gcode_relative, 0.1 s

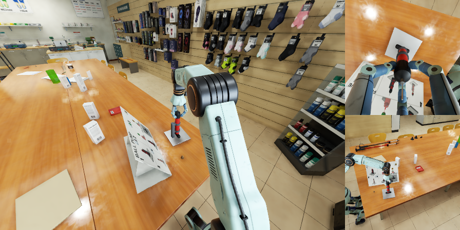R 483 -274 206, 0 0 -100, -95 32 0, 31, tips 0 -23 146, 20 11 146, -21 11 147. Base. Camera 48 153 650, 61 -53 -59, -66 -75 0

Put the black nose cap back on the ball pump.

G91 G1 X0.0 Y0.0 Z0.0 A0.0 B0.0 C3.1 S36.7
M100 (thumb) 0.0 -2.5 0.1
M100 (index) 1.8 1.2 0.2
M100 (middle) -2.1 1.6 0.2
